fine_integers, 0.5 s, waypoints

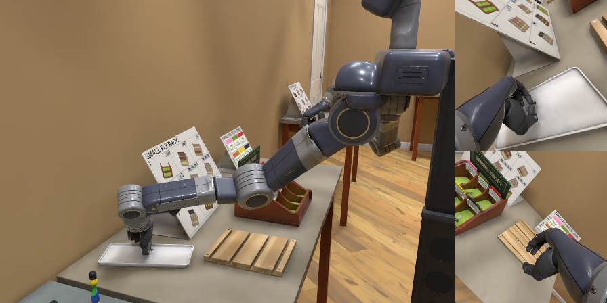R 416 -498 216, 0 1 -100, 91 42 0, 24, tips 15 27 124, 24 66 125, 7 66 125, -10 40 66, -21 39 59. L 599 327 10, 2 -3 -100, -60 80 -4, 0, tips 17 -37 106, 19 -53 108, 7 -44 66, -10 -41 59, -21 -41 53. Base. Camera -114 1057 576, 50 -82 -26, -85 -52 0
41575,-49795,21595,-16895,-26457,-75,2401,1469,2702,12401,2356,6615,12530,656,6590,12499,-953,3994,6588,-2148,3945,5902,59859,32730,1049,-9956,29718,-552,0,1745,-3692,10619,1893,-5263,10813,677,-4448,6550,-1034,-4149,5866,-2141,-4074,5331,0,0,0

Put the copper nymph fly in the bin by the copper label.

41589,-49775,21590,-16893,-26456,-71,2384,1479,2683,12403,2354,6620,12529,655,6595,12496,-955,3986,6587,-2110,3943,5859,59898,32592,4096,-9967,29714,-550,48,1760,-3966,10492,1934,-4909,10616,676,-4456,6545,-1059,-4164,5823,-2090,-4076,5332,3,1,0
